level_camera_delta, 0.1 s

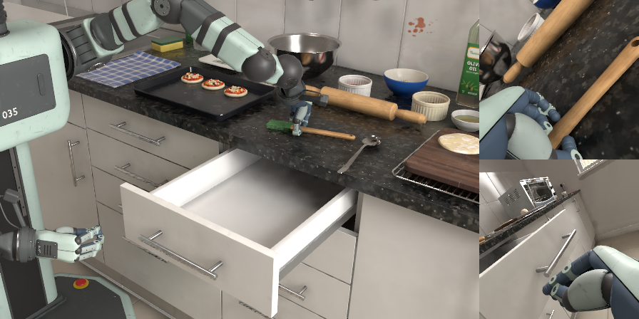R -275 611 877, 61 21 77, 78 0 -62, 0, tips 11 42 101, 17 37 103, 3 42 105, -10 42 102. L 147 534 1178, 0 100 0, -38 0 -93, 13, tips 14 -21 91, 14 -57 91, 5 -37 63, -8 -34 56. Camera 1391, 0 46 89, 100 0 0

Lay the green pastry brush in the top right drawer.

R500500500t507528480i498483489m501489493r500500500 L500501499500500500498t500499500i500502500m500501499r501500500
